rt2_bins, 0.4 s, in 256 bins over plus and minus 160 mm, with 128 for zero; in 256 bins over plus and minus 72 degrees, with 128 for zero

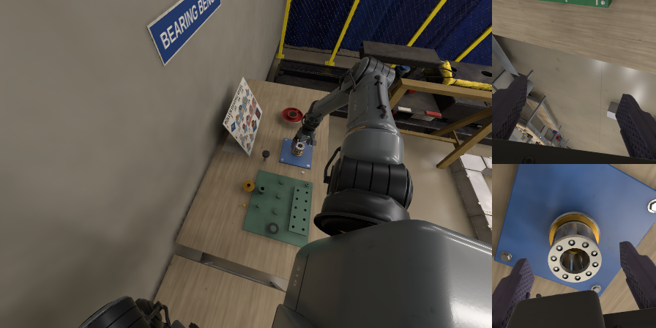R 127 -739 957, 0 0 -100, -72 -69 0, 94. L 200 189 1239, -53 37 -76, -15 -93 -35, 94. Base. Head -66 60. Camera 187 -60 1765, 20 -45 -87, -91 -41 0

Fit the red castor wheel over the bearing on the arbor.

0 137 106 166 118 129 162 0 128 128 128 128 128 128 0 128 128 128 128 128
